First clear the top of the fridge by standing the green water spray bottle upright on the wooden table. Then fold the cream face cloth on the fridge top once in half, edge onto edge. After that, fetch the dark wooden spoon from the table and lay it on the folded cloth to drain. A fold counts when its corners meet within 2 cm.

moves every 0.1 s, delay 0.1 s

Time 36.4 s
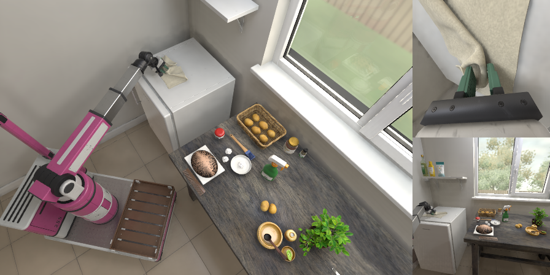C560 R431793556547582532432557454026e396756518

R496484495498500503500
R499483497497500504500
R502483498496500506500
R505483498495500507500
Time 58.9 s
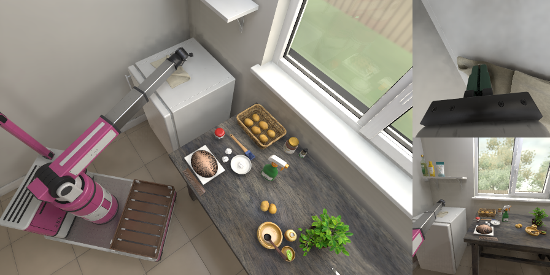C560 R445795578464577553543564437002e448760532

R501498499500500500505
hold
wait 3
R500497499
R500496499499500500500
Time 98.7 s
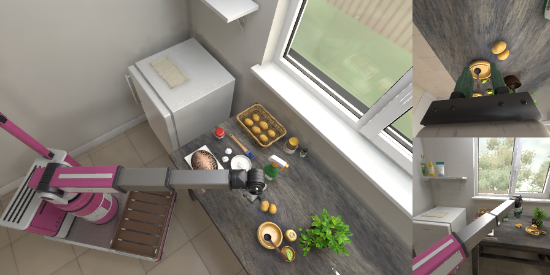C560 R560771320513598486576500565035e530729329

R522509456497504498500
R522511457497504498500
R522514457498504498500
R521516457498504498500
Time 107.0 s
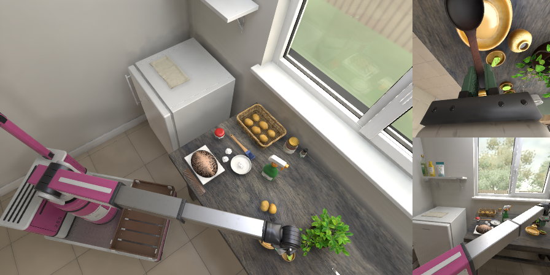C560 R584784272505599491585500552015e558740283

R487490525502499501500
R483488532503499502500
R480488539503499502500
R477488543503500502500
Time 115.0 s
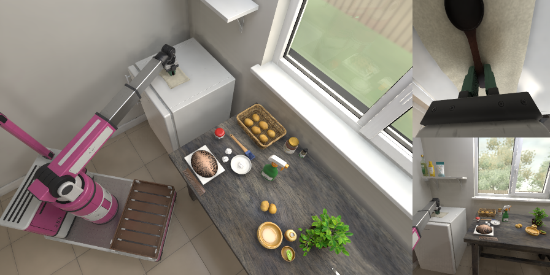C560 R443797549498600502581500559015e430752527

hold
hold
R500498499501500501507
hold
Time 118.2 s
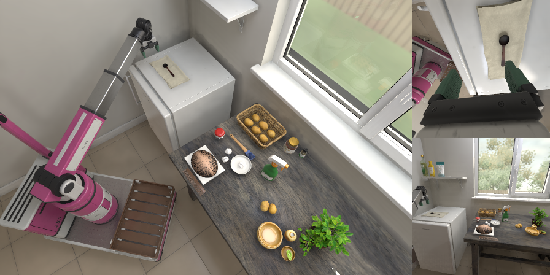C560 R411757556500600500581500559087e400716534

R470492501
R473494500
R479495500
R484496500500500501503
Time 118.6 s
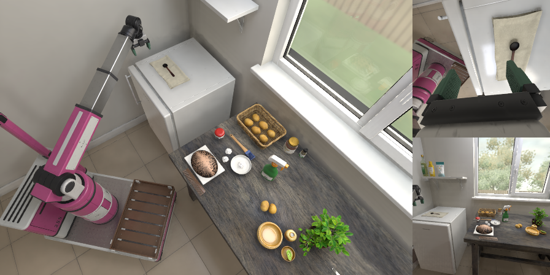C560 R398755557501600500581500559091e388713535

R489497499
R493498499
hold
hold
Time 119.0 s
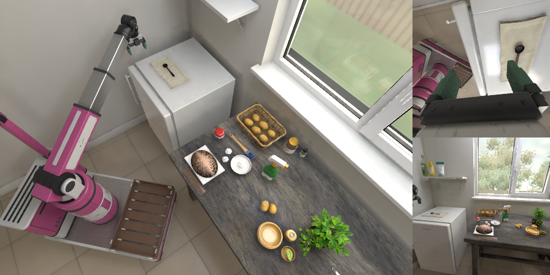C560 R392754557500600500581500559094e383713535

hold
hold
hold
hold
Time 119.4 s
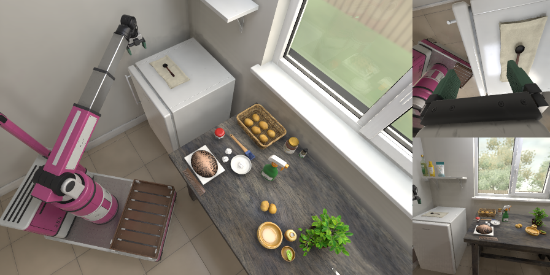C560 R392754557500600500581500559094e383713535

hold
hold
hold
hold
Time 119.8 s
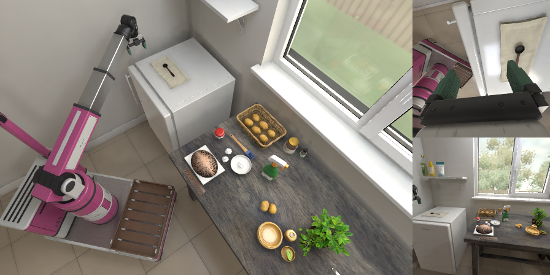C560 R392754557500600500581500559094e383713535

hold
hold
hold
hold
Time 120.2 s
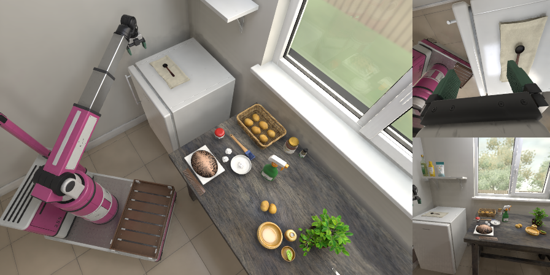C560 R392754557500600500581500559094e383713535

hold
hold
hold
hold
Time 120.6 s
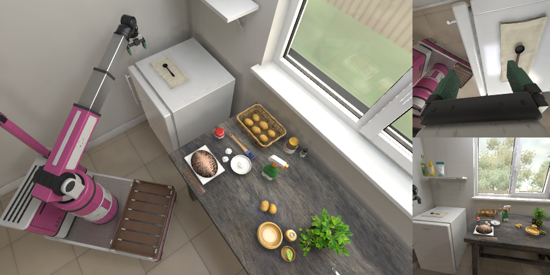C560 R392754557500600500581500559094e383713535

done
